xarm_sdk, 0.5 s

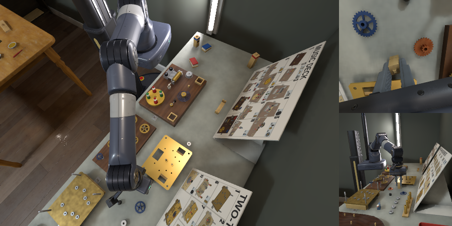R 341 -620 30, 0 -1 -100, -100 5 0, 18. Base. Camera 504 -592 720, -22 37 -90, 93 37 -8
arm.set_servo_cartesian([341.4, -620.2, 30.4, -179.8, -0.3, -92.9])
arm.set_gripper_position(136)
base.move(0.0, 0.0, 0.0)

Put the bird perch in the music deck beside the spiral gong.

arm.set_servo_cartesian([341.1, -620.4, 55.3, -179.8, -0.3, -92.9])
arm.set_gripper_position(76)
base.move(0.1, 0.1, 0.0)
